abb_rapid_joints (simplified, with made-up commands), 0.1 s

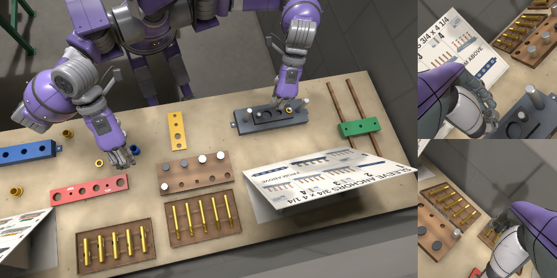R joints 118 52 -38 117 -106 115 -130, 480 -227 249, 0 0 -100, 100 0 0, 96, tips 15 -12 123, 21 106 124, 4 106 125, -13 107 122. L joints 125 74 -68 113 93 -76 12, 498 273 167, 0 0 -100, -88 47 0, 14, tips 15 -31 124, 24 -59 125, 6 -60 125, -10 -43 56. Torso joints 330. Base. Camera 748 -120 920, -27 16 -95, 41 91 4
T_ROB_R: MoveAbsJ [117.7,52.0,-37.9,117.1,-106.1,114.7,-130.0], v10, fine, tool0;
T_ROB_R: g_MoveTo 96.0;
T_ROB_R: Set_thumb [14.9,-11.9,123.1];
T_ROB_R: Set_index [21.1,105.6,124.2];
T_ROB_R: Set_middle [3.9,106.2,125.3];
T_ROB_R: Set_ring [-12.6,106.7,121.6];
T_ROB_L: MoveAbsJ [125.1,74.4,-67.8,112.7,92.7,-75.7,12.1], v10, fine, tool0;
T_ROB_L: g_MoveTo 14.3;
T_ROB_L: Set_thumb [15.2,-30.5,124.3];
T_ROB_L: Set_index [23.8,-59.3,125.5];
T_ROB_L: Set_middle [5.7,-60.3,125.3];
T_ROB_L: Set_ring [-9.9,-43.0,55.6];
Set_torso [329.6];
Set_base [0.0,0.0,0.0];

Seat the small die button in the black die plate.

T_ROB_L: MoveAbsJ [122.9,76.3,-67.9,109.3,92.3,-74.0,8.3], v200, fine, tool0;
T_ROB_L: g_MoveTo 0.3;
T_ROB_L: Set_thumb [15.8,-38.8,121.9];
T_ROB_L: Set_index [22.7,-53.7,123.7];
T_ROB_L: Set_middle [6.4,-55.9,123.0];
